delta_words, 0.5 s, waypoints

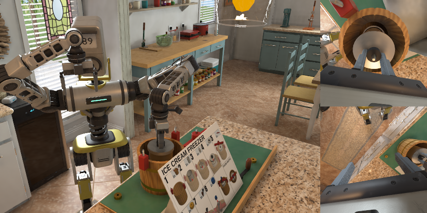R -318 398 1043, 0 100 0, 94 0 33, 110. L -1 612 989, 0 100 0, 20 0 -98, 35. Base. Camera 824, 0 41 91, 100 0 0

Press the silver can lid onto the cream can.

R right 0 L down 10 close 10 B500500500
